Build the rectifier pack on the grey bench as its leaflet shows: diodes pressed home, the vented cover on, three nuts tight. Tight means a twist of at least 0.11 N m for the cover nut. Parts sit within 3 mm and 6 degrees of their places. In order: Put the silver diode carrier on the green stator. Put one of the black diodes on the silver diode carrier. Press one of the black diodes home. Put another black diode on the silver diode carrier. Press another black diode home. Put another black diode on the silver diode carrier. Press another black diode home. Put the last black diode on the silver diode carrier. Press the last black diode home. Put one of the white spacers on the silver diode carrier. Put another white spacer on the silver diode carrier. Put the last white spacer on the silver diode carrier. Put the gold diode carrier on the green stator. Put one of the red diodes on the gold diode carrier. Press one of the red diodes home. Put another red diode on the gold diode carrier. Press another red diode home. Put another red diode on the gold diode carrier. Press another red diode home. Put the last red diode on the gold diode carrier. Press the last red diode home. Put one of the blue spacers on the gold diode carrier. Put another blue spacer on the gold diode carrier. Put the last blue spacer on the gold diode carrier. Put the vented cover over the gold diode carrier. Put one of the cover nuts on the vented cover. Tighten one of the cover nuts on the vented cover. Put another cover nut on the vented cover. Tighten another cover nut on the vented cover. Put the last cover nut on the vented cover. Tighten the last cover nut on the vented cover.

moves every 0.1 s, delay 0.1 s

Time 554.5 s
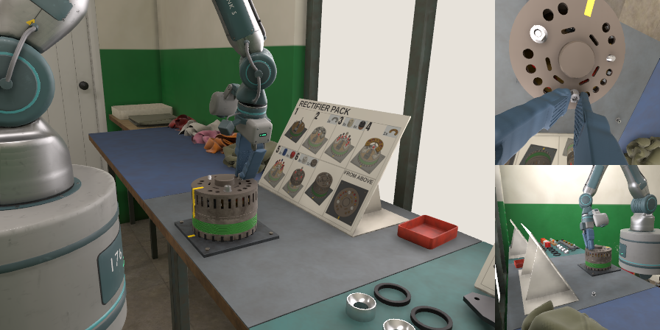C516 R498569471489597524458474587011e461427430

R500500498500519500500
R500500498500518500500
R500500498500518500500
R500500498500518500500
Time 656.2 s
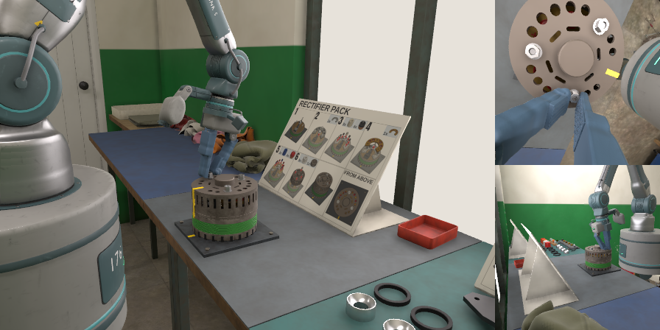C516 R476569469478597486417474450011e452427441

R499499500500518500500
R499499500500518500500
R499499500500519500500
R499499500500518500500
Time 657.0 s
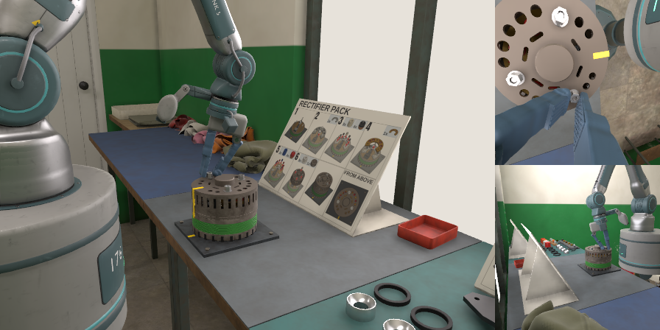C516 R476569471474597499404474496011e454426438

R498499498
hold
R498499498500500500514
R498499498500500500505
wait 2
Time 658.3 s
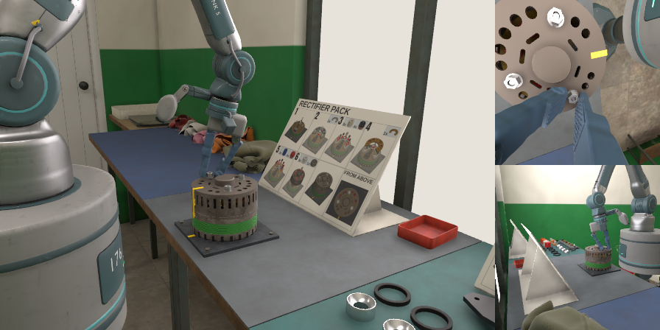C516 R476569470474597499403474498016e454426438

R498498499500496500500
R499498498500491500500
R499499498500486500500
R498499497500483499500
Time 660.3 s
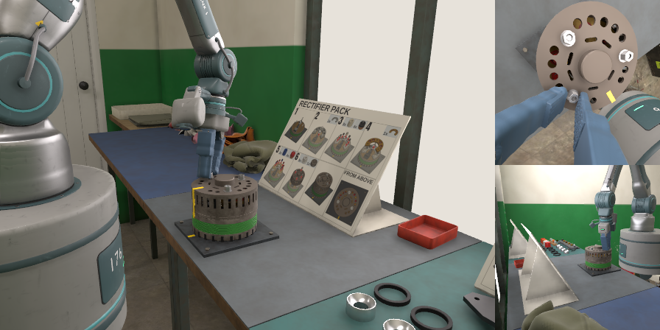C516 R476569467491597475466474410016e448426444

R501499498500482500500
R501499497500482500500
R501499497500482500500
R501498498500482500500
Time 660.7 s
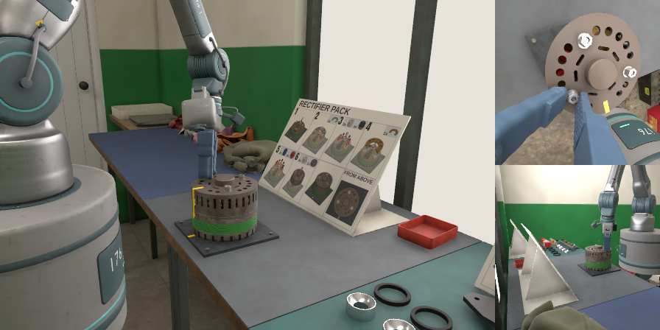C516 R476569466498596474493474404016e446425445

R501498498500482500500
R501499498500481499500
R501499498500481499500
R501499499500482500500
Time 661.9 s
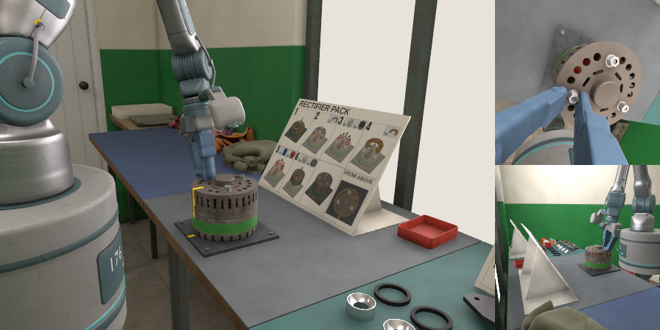C516 R478569466514597478550474418016e442423443

R499498499
R498498499500500501493
hold
hold
R499499499500500500497
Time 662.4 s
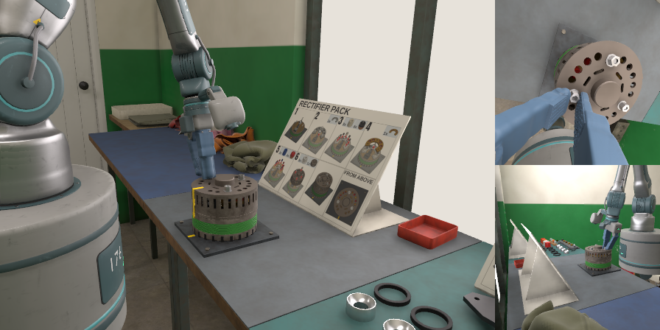C516 R478569466513597478551474418012e442423443

hold
R499499499500501500497
R499499499500501500497
R499499499500500500497
hold
R499499499500504500500
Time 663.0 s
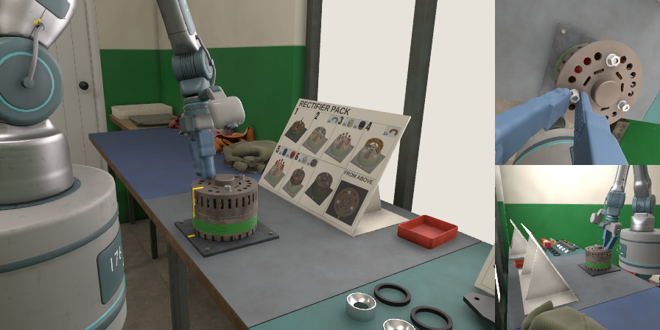C516 R478569466513597477550474417012e442423443

R498499499501509500500
R498499499501514500500
R498499499500517500500
R498499499500518500500
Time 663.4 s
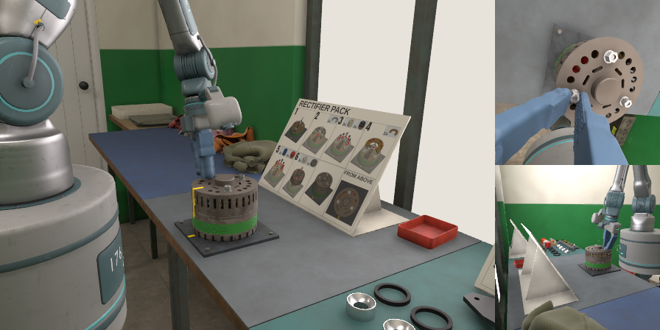C516 R477569466510597477540474412012e442423444

R498499499500519499500
R498499499500519499500
R497499500500518500500
R497499500500518500500
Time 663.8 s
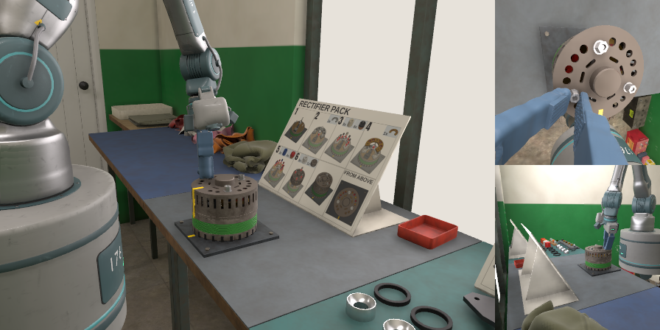C516 R477569466504597474514474405011e444425444

R497499500500519500500
R497499500500519500500
R498499500500519500500
R498499499500518500500
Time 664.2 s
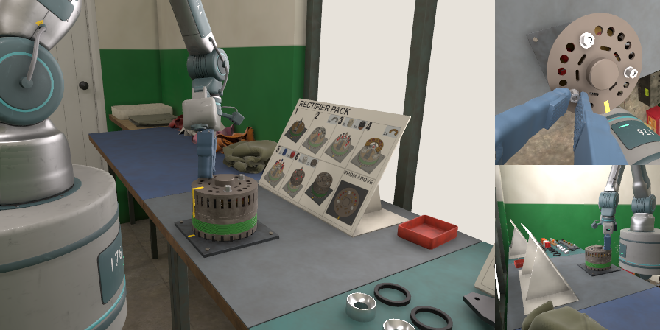C516 R476569467496596474488474404011e446426445

R498499499500518499500
R498499500500518499500
R498499500500519500500
R498499500500519500500
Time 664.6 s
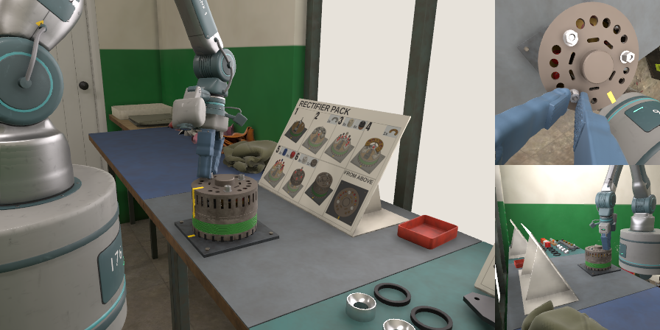C516 R476569467490597476462474411011e448426444

R498499500500518500500
R498499500500518500500
R498499500500519500500
R498499500500519500500
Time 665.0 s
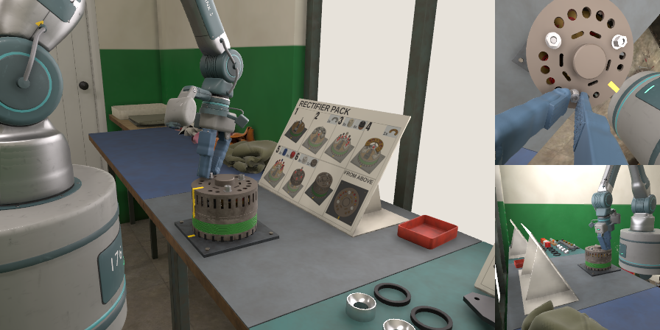C516 R475569468483596479439474425011e450427443

R498499500500518499500
R498499500500518499500
R498499500500518500500
R499499500500519500500
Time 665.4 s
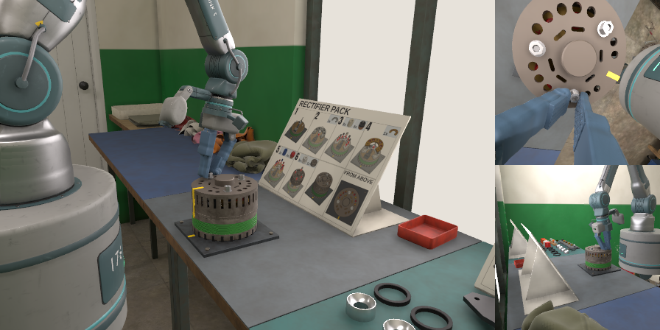C516 R475569469479597485421474444011e452427442

R499499500500519500500
R499499500500518500500
R499499500500518500500
R499499500500519500500
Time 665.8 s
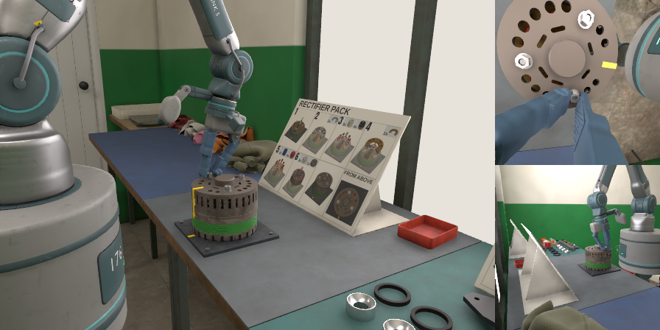C516 R476569470475597491409474468011e453427440

R499499500500518500500
R498499499500515500500
R498499499500511499500
R498499498500506500500
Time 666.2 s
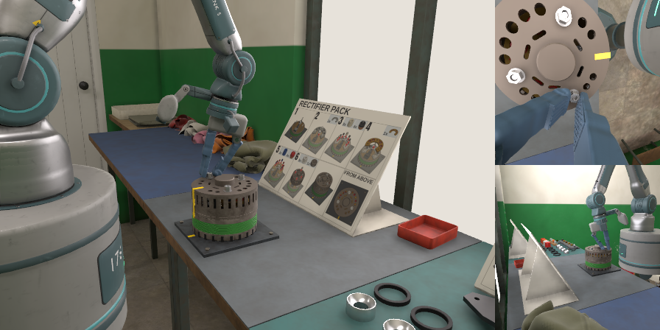C516 R476569471474597498404474492011e454426438

R498499498500502500500
hold
hold
R499499499500500500500
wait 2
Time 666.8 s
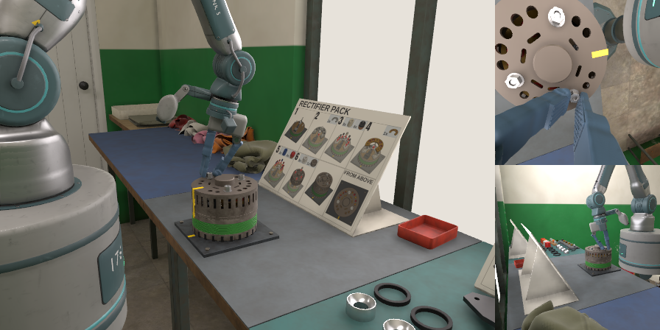C516 R476569471474597499403474498011e454426438

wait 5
R498499499500500500505
R498499498
R497499498
hold
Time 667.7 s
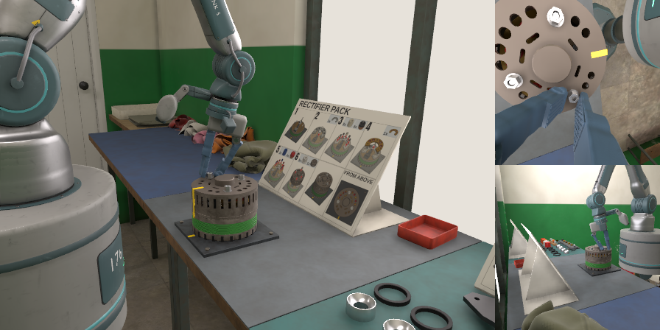C516 R476569470474597499403474498016e454426438

hold
R499499498500499500500
R499499498500495500500
R498498498500491500500
R498498498501487500500
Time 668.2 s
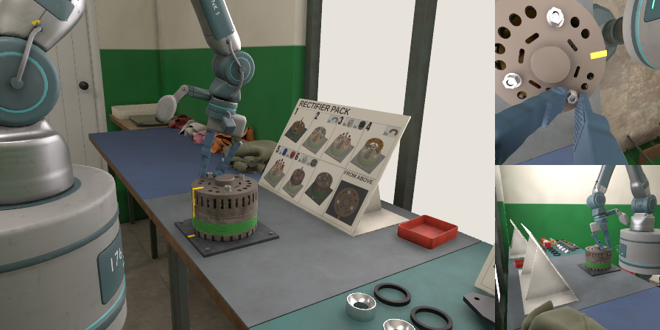C516 R476569470474597498404474495016e454426438

R498498497500483500500
R499499497500481500500
R499499498500481500500
R499499497500482500500
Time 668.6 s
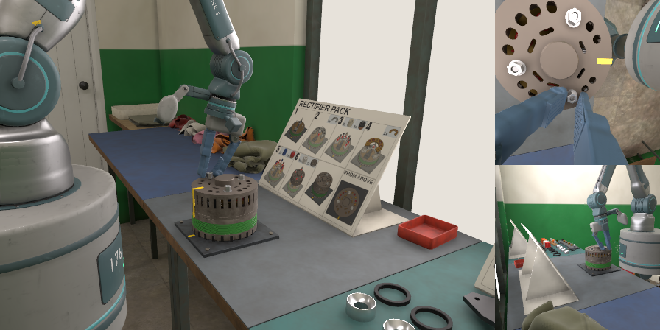C516 R475569470475597493407474473016e453426440

R498498496500482499500
R498498496500482499500
R499498497500482500500
R500499497500481500500
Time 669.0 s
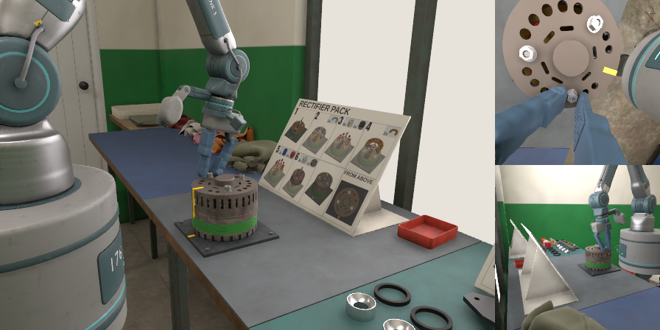C516 R475569469478597486418474449017e452426441

R499499497500481500500
R499499497500482500500
R500499497500482499500
R500499497500482499500
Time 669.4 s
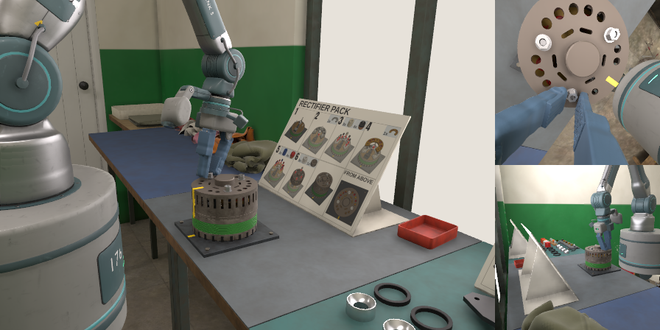C516 R475569468482597481435474428016e450426443

R500499497500482500500
R500499497500481500500
R500499497500481500500
R500499497500482500500
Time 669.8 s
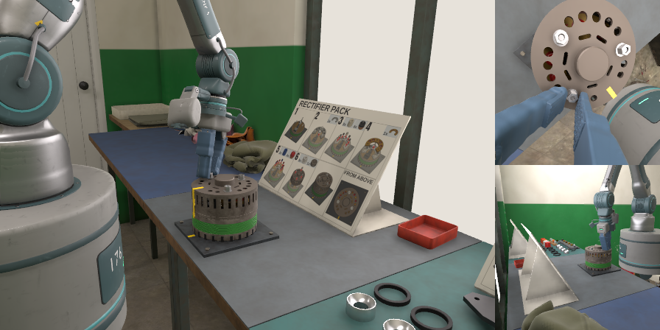C516 R475569467489597477458474413016e449426444

R501499497500482499500
R501499497500482499500
R500498497500482500500
R501498498500481500500
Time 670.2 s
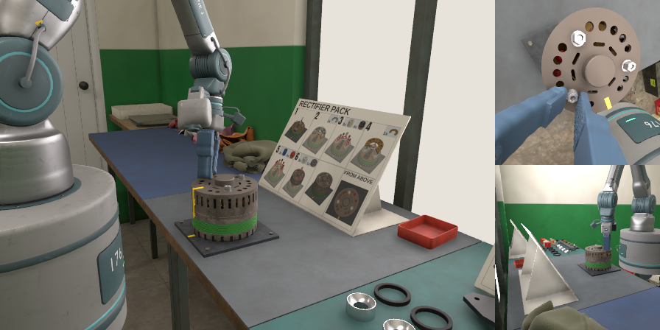C516 R476569466496597475483474405016e446425444

R501499498500481499500
R501499498500482499500
R501499498500482500500
R502499498500482500500
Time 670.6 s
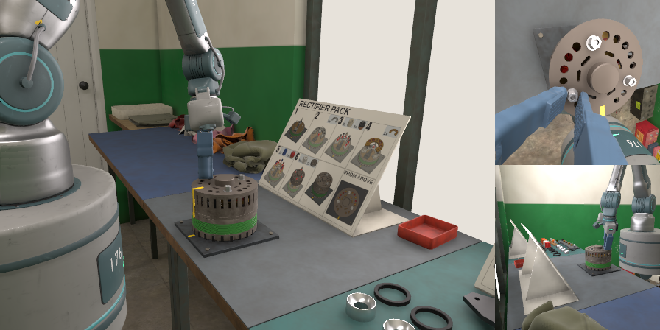C516 R476569466503597474510474404016e444425444

R501499498500482500500
R501499498500482500500
R501499499500482499500
R501499499500485499500
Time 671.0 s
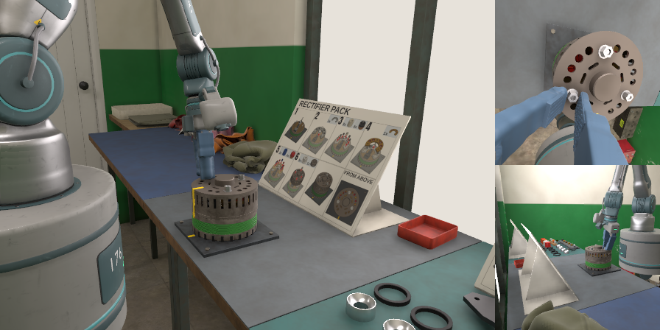C516 R477569465509597476535474410016e443424444

R500498499501489500500
R500498498501494500500
R500499499
hold
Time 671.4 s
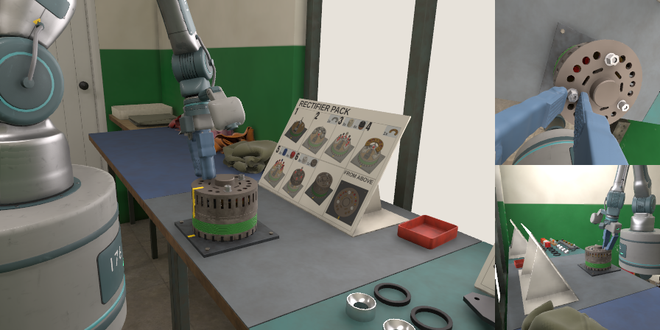C516 R478569465513597478550475417016e442423443

hold
R499498500499500500500
R499498500499500500493
hold
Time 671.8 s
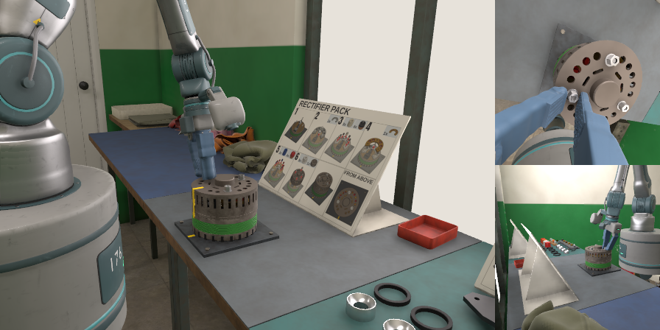C516 R478569465514597478550474418016e442423443

R499499500
hold
R499499499500500500497
hold
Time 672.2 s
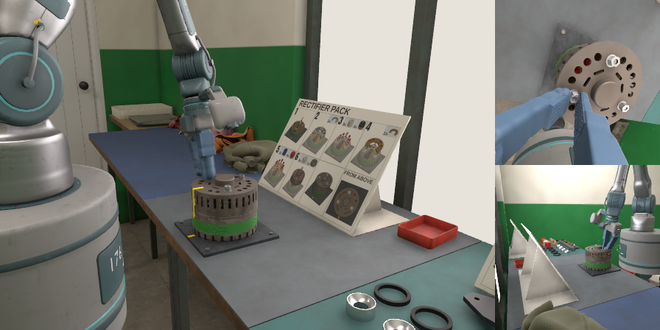C516 R478569466514596477550474418012e442423444

R499499499500501500497
R498499499501504500497
R498499499501508500500
R497498499500514500500
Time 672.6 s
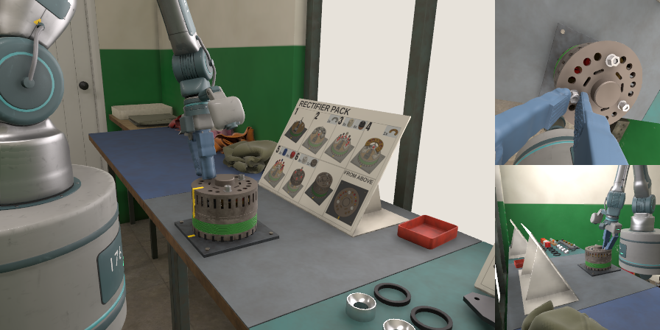C516 R478569466513596477548474416012e442423444

R497498499500517500500
R497499499500518500500
R497499499500519500500
R497499500500519500500
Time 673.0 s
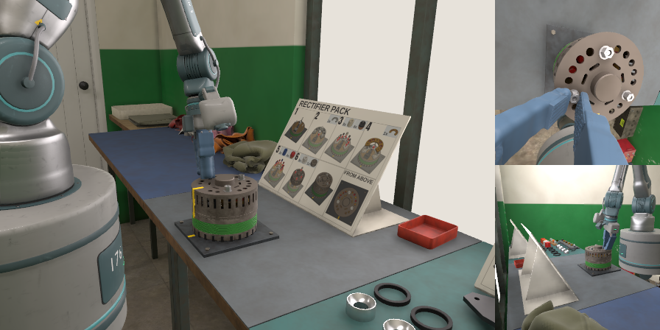C516 R477569466507596475528474408011e443424444

R497499500500518499500
R497499500501518499500
R497499500501518500500
R497499500500519500500
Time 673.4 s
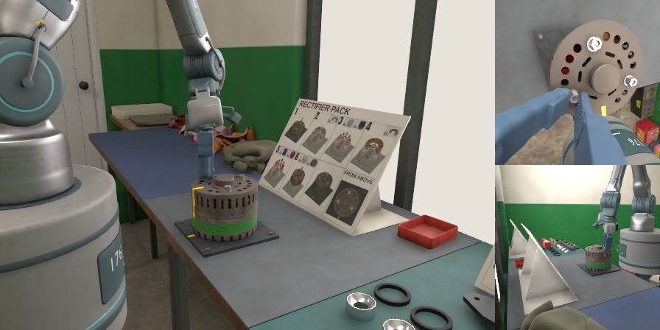C516 R476569466501596474501474404011e445425445

R497499500500519500500
R498499500500518500500
R498499500500518500500
R498499500500518500500
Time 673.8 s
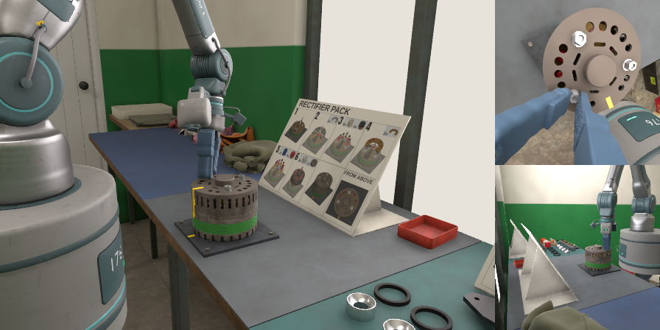C516 R476569467493596474475474407011e447426445

R498499500500518500500
R498499500500518500500
R498499500500519499500
R498499500501519499500
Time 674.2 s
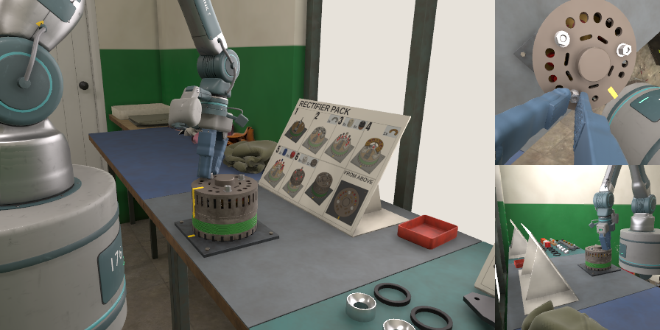C516 R476569468487596477451473417011e449427444

R498499500501518500500
R498499500500518500500
R498499500500519500500
R498499501500519500500
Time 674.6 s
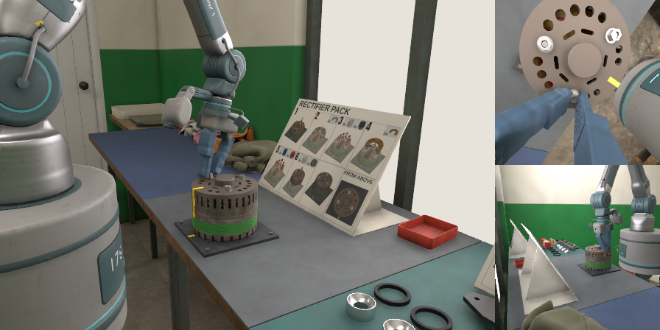C516 R476569469481597482430474434011e451427443

R498499501500518500500
R498499500500518500500
R498499500500518500500
R498499501500519500500
